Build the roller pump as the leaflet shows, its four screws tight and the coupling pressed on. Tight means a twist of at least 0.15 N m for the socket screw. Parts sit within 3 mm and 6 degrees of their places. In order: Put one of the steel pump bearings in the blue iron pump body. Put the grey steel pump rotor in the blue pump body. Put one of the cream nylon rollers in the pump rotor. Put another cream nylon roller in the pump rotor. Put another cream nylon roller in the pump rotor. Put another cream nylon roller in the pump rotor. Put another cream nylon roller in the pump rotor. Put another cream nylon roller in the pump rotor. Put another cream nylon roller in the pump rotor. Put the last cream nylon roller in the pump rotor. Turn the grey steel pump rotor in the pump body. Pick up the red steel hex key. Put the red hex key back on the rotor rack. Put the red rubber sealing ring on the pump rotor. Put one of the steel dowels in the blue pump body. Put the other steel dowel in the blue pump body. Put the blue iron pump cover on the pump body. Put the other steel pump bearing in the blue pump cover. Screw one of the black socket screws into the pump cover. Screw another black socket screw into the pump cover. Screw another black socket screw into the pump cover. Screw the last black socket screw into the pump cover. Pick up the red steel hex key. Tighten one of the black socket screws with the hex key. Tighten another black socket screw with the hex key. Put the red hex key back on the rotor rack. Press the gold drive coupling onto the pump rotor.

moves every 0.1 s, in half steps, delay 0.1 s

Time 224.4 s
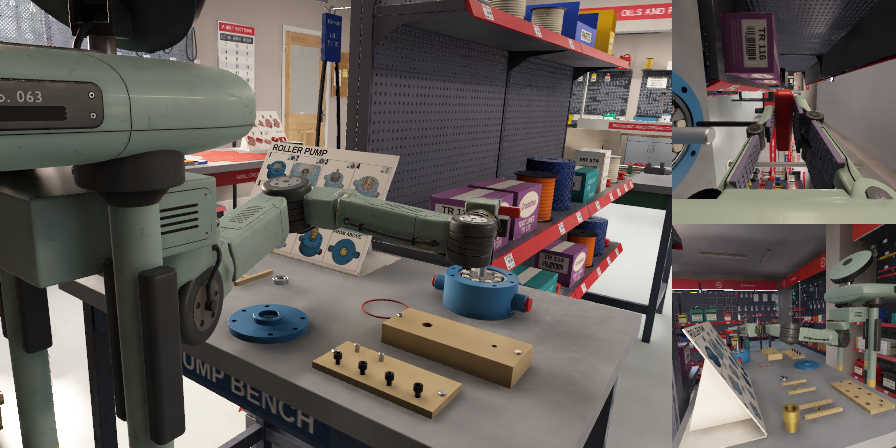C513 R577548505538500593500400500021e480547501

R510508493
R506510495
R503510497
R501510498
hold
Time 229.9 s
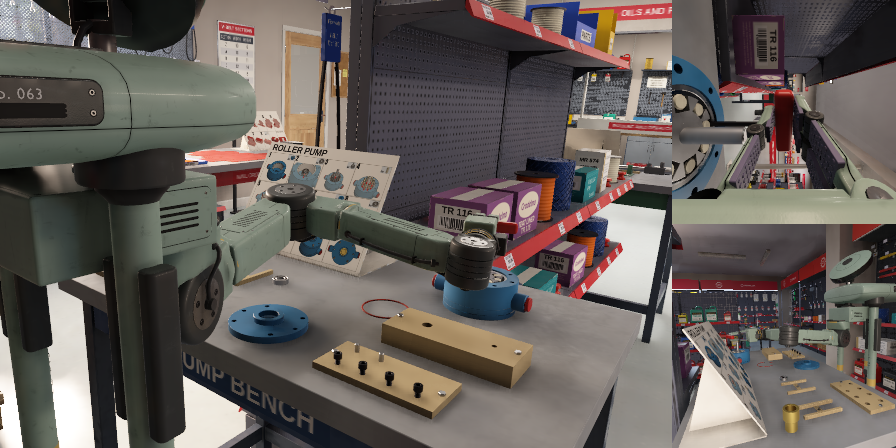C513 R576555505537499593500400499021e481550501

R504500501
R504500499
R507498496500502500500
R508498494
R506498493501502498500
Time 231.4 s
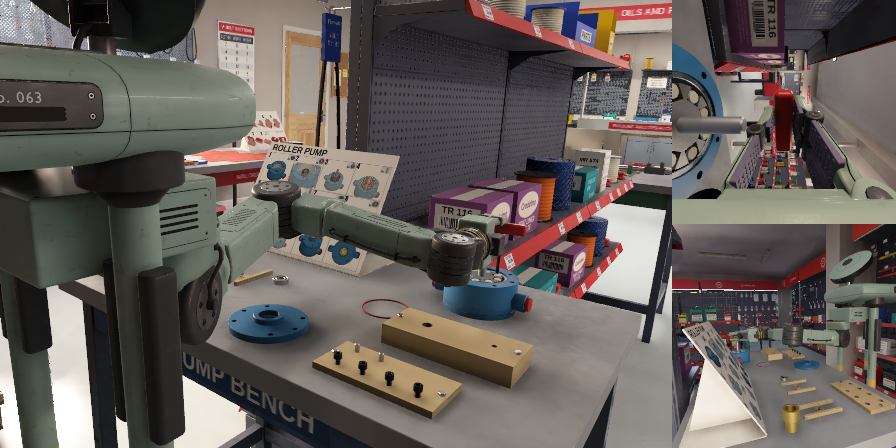C513 R579555503554500584500400500021e472549504

R501502498500514500500
R501500498500514500500
R501500498500512500500
R501500498500512500500
R501500498500514500500
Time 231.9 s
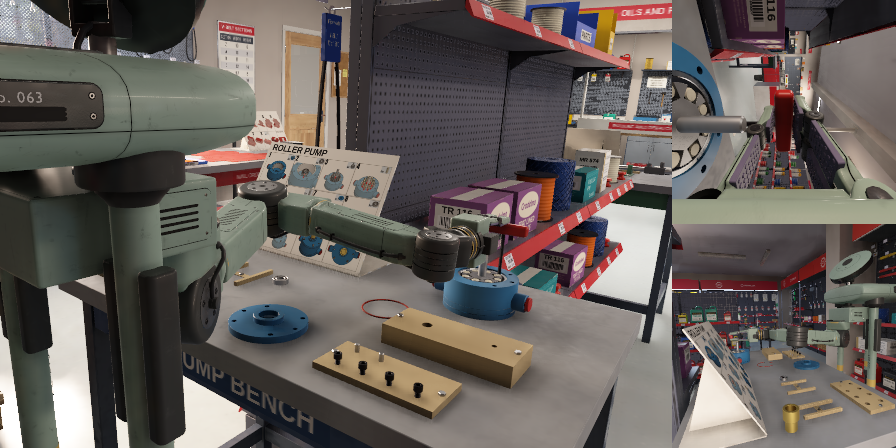C513 R580555503564500577500400500021e465550506

R501498498500514500500
R502498499500512500500
R501498496500512500500e476494503
R502498494500514500500
R501500496498514499500
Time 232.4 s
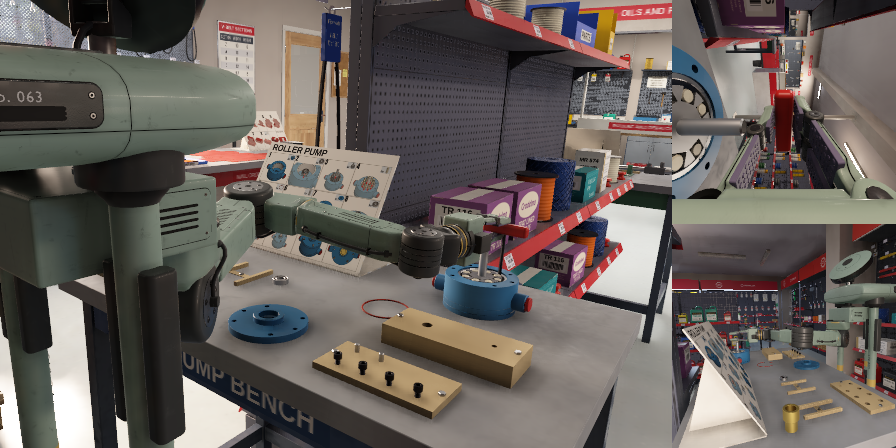C513 R580555502573499569500400499021e458549507

R501500498498512499500
R500500500
hold
hold
hold
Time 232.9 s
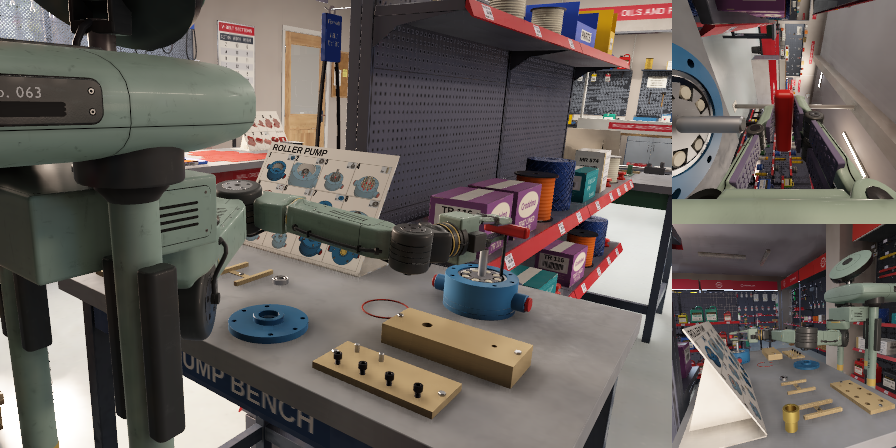C513 R580555502577500564500400500021e454550507

hold
hold
R498500499
hold
R498500499
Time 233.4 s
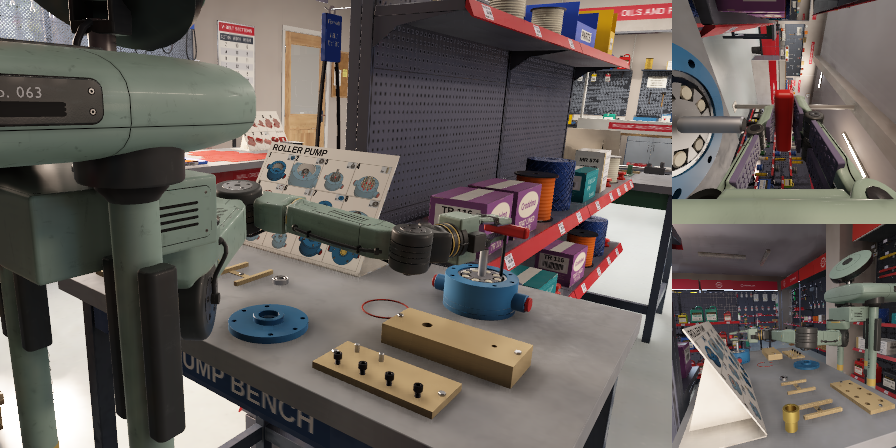C513 R580555502577500564500400500021e454550507

R498500499
hold
hold
R498502499
hold
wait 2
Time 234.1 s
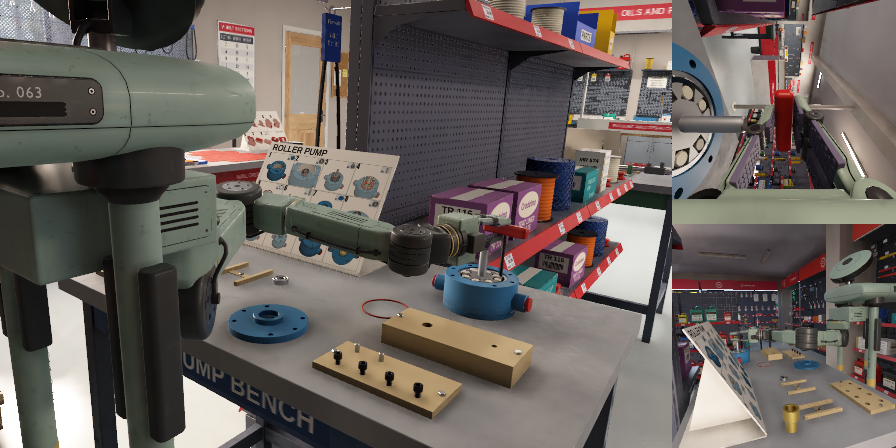C513 R580555502577499564499400500021e454551507

R500498500
R502496501
R502492501
R500488500
R500486500
R500484500
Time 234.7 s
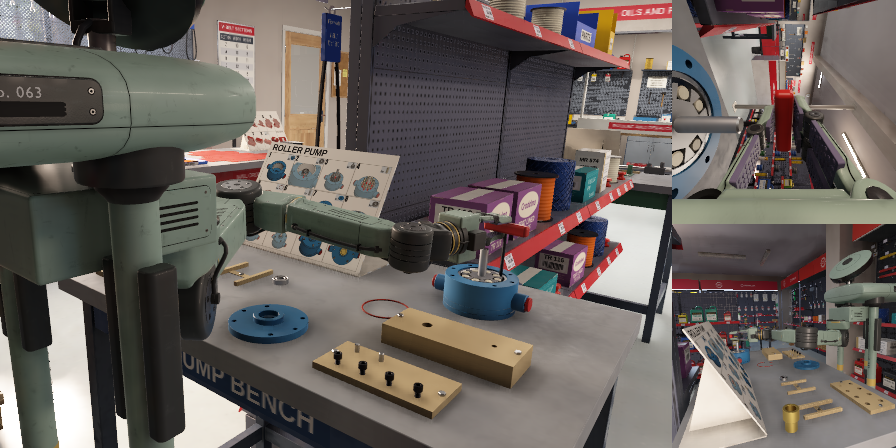C513 R580554502577500564500400500021e454549507

R498484499
R498482499
R500482500
R501484498e499484498
R504490493500502500500
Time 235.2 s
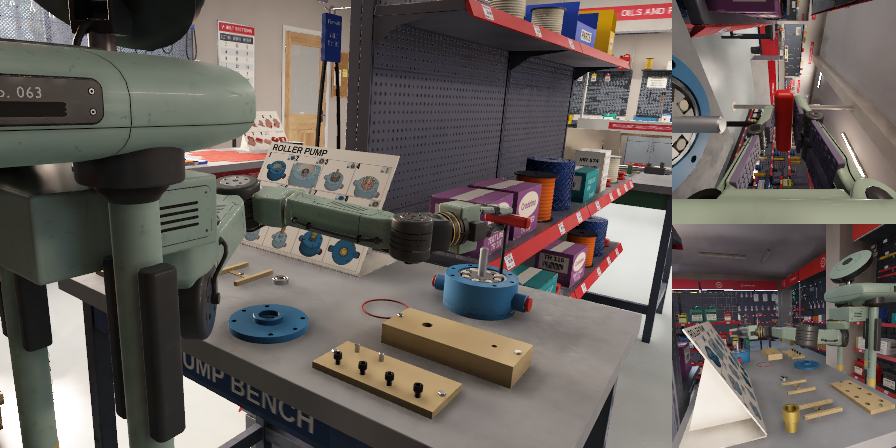C513 R580549502577500564500400500021e454547507

R509492490500504500500
R512494489500504500500
R512498489500506500500
R512498487
R510498486500504500500
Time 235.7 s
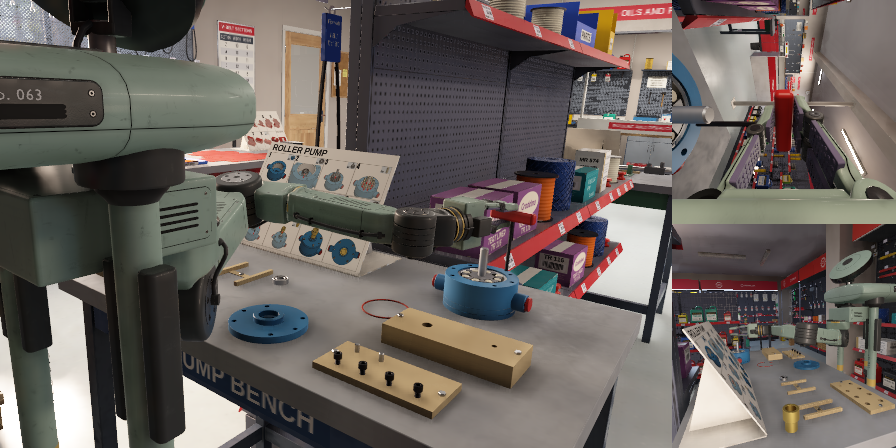C513 R582548499579500561500400500021e456546506

R510498488500504500500
R509500492500504500500
R508500494500504500500
R506500495
hold
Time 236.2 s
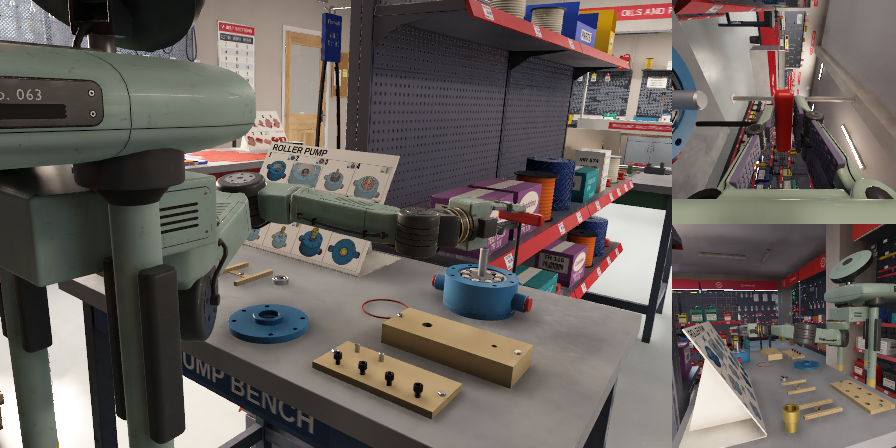C513 R585548496581500558500400500021e457546506

hold
hold
R501498496
R502498492500502500500
R504496485500506500500
R506496479500508500500
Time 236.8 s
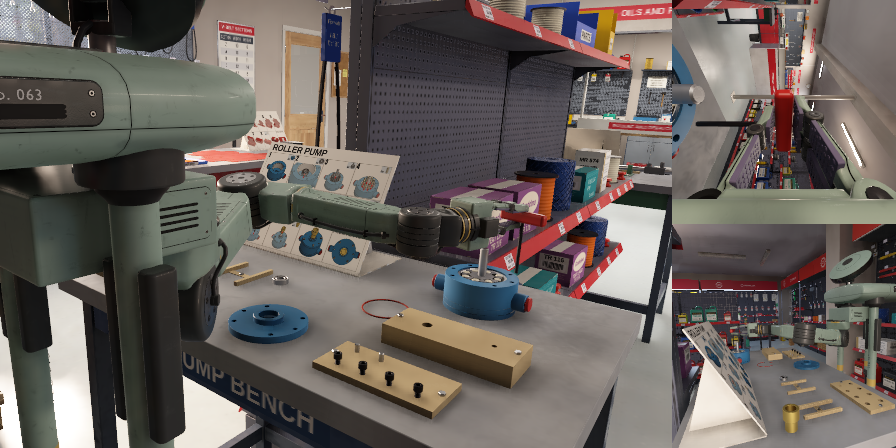C513 R585547495582500557500400500021e457546506

R509496469500510500500e505492497
R509496461501512498500
R506494452501516498500
R500494448500520500500
R491496443500524500500
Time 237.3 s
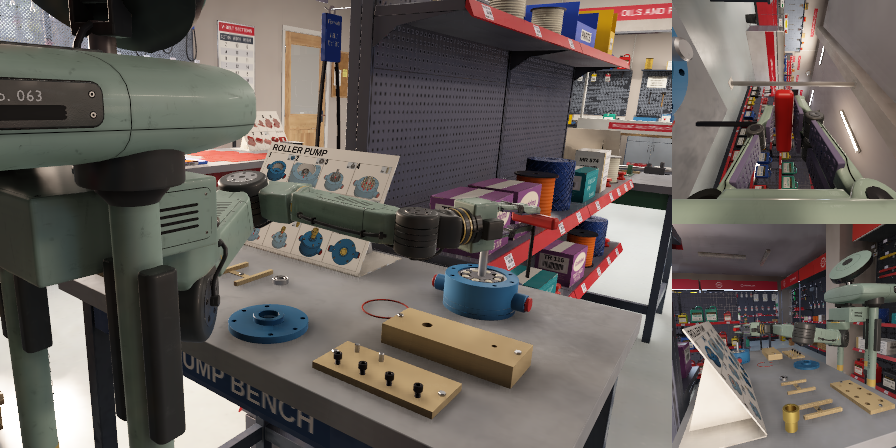C513 R587546484589500546500400500021e457546506

R483500443500526500500e465500505
R476502445500528500500
R472504446502530501500
R471506448500530500500
R471504448500528500500
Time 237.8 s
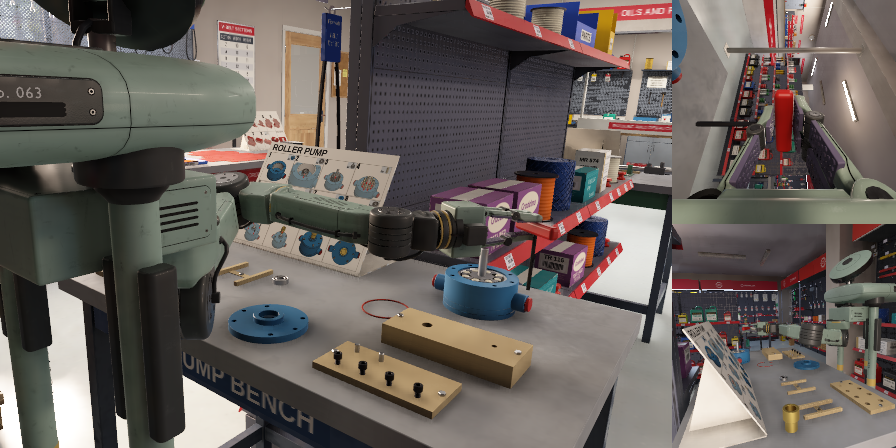C513 R580547469598500522500400500021e446548507

R468504447500528500500
R466504446500530500500e449506498
R463506450500530500500
R460506451500532500500
R460506453500532500500
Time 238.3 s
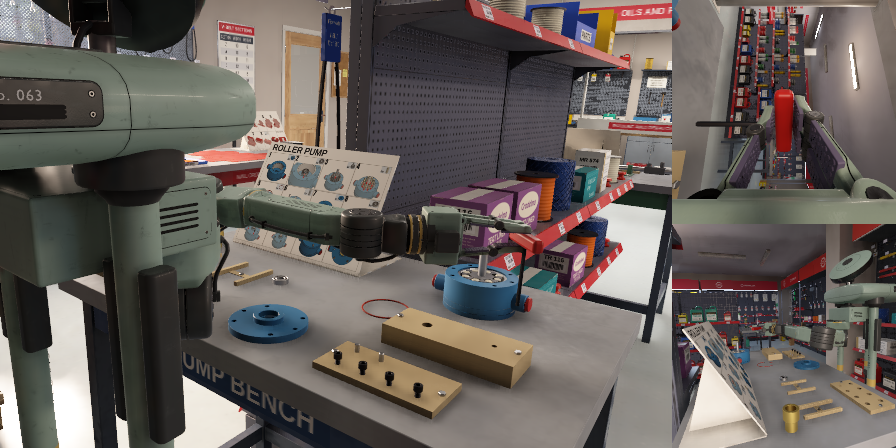C513 R571548455600500495500400500021e433550506

R461506455500530500500
R463508456500530500500
R467510461500528500500
R477520471500520500500
R487530482500512500500
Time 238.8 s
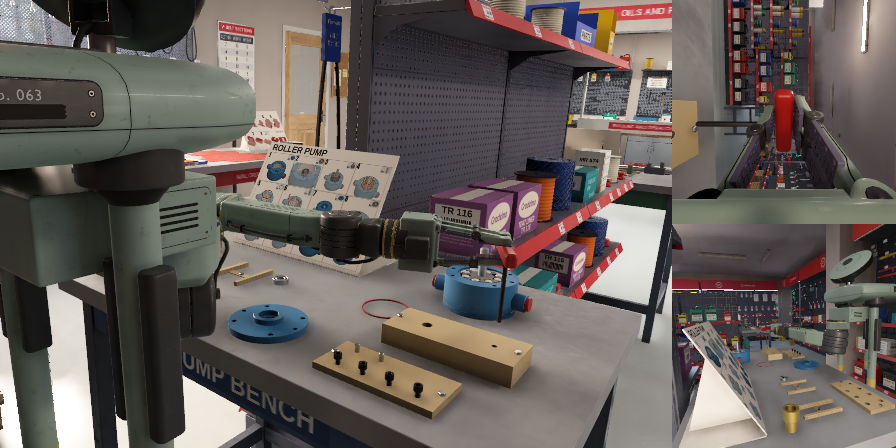C513 R562551445596500471500400499021e424554505

R494532492500506500500
R499526498
R500518500
R500512500
hold
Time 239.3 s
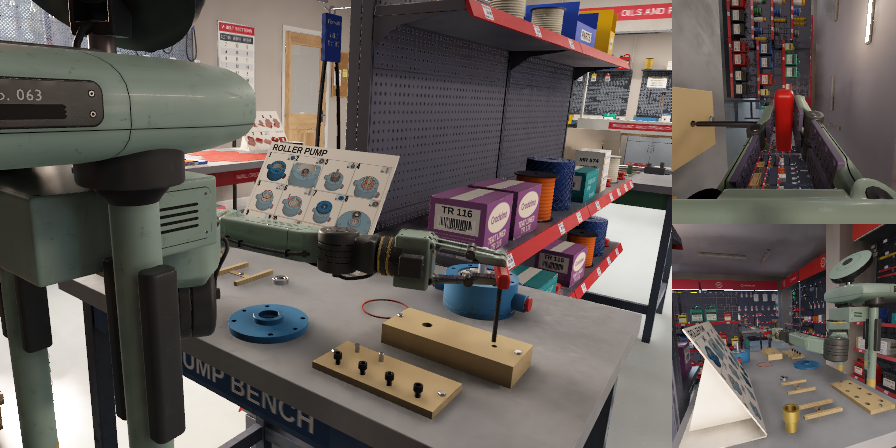C513 R561557443595500468500400500021e423560505

hold
hold
R500498500
R499494502
R500490500
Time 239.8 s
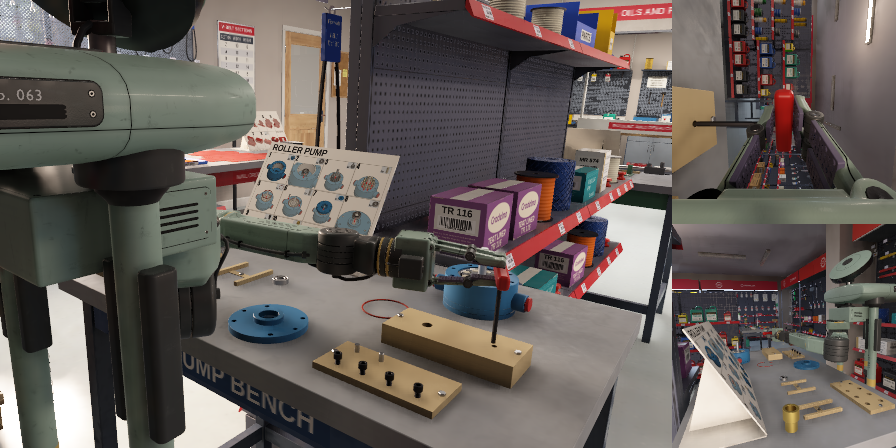C513 R561557443595500469500400499021e423560505

R500486500
R500480500
R501476502
R506474508500494500500
R514476517498488499500
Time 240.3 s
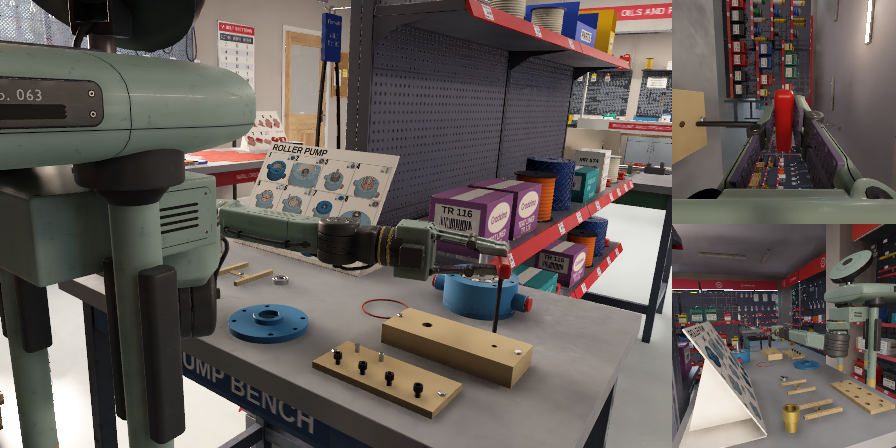C513 R561551444595500470500400499021e423554505

R521482527498484499500
R527490535500480500500
R531496538500476500500
R534496541500472500500
R537494544500470500500
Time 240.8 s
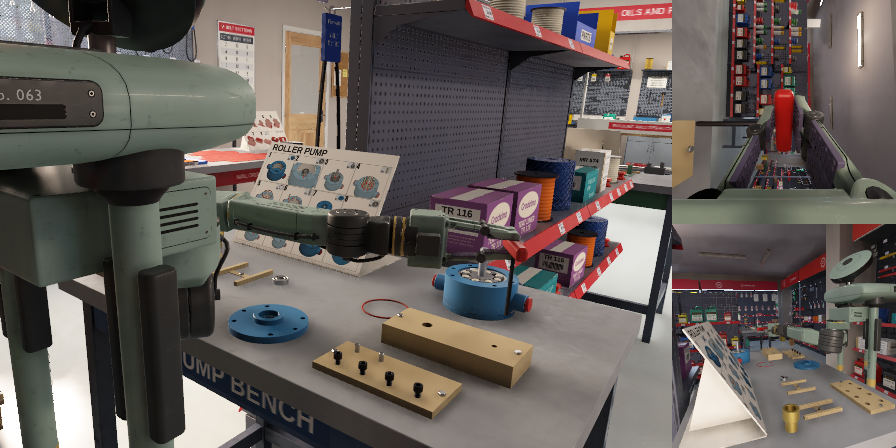C513 R569549453599500489500400500021e430552506

R539492547501468498500e552484507
R537492550501468498500
R535494552500468500500
R531498553500468500500
R530498555500468500500
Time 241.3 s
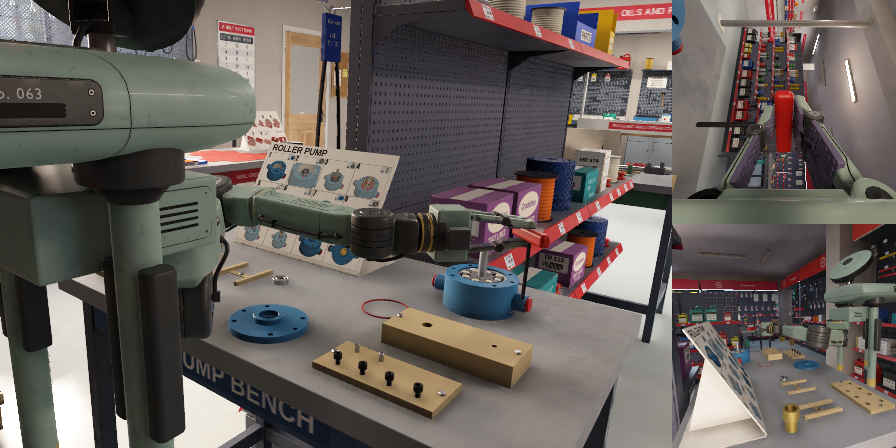C513 R578547466598500517500400500021e444548507

R528496554500468500500
R528496556500468500500
R526496553500468500500e554484495
R524498553500468500500
R520498552500468500500
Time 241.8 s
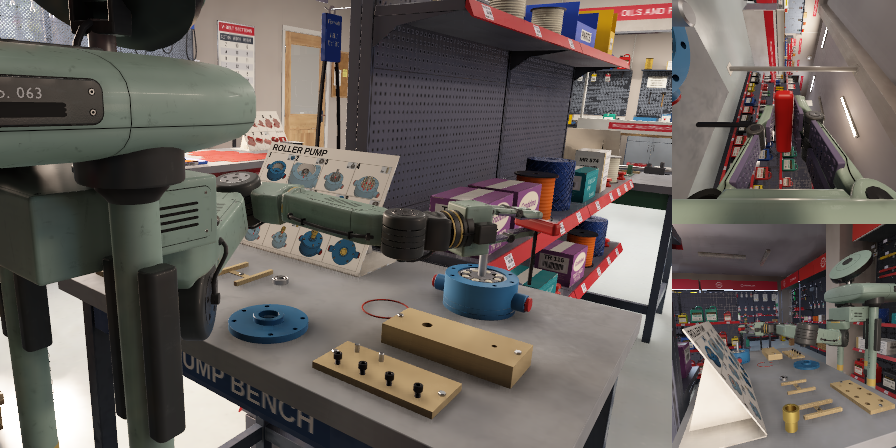C513 R586546481589500545500400500021e457545506

R513500548500468500500
R502500544500470500500
R493500544500468500500e534488491
R490502543500468500500
R488504540500468500500
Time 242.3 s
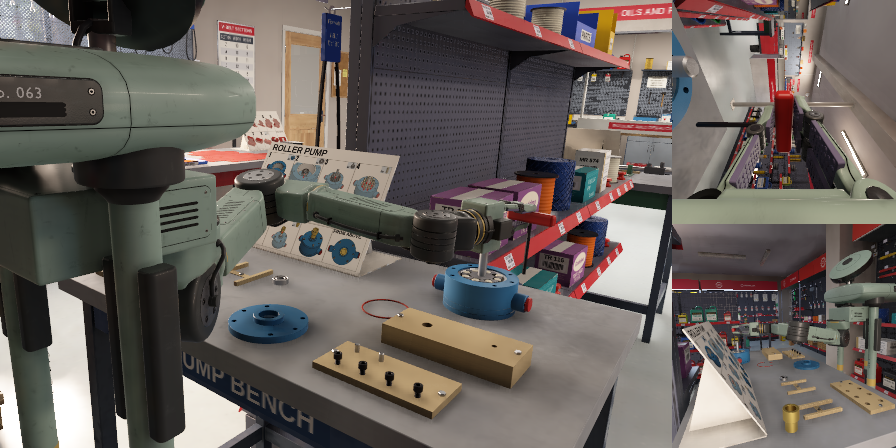C513 R586547493573500568500400500021e468544504

R485504537500470500500
R482504532500472500500
R483502524500474500500
R484502518500476500500
R485502514500478500500e524494490
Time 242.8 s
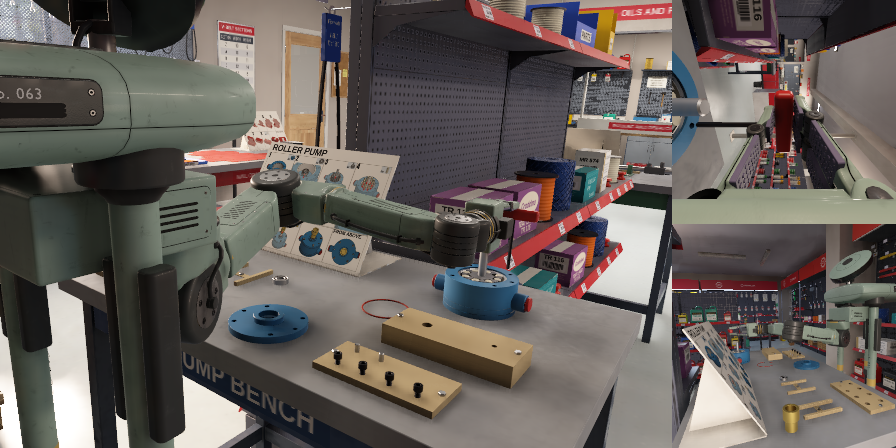C513 R582547501554500584500400500021e475544502

R486502513500480500500
R487502509500484500500
R490506507500488500500
R492512506500492500500
R496514501
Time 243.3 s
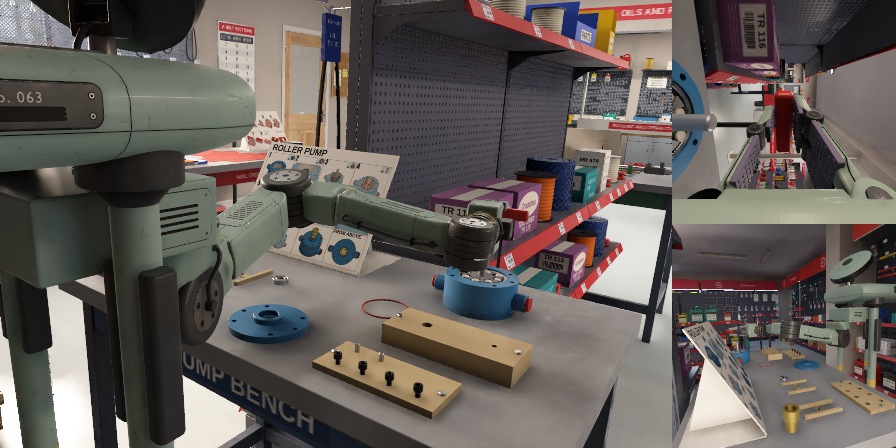C513 R579549504542500591500400500021e479544500

R498510499
R500506500
hold
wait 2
R502502501
R502504501500502500500
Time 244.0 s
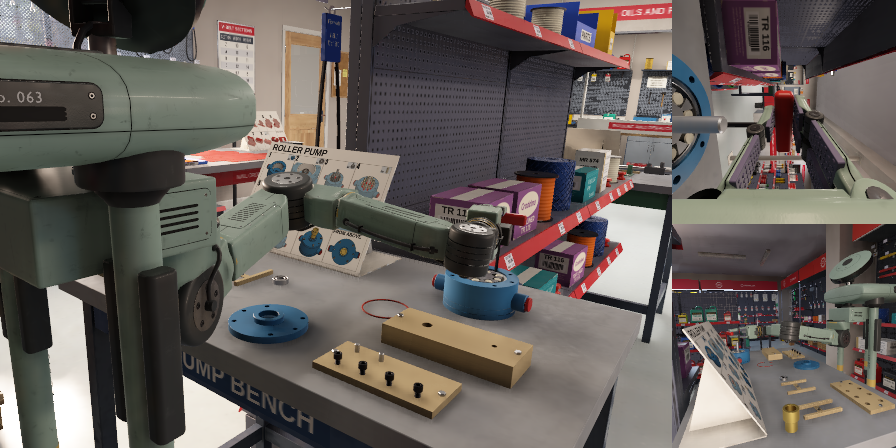C513 R579551504542500591500400500021e479545500

R502504501
R499504502
R499504502
R500506500
hold
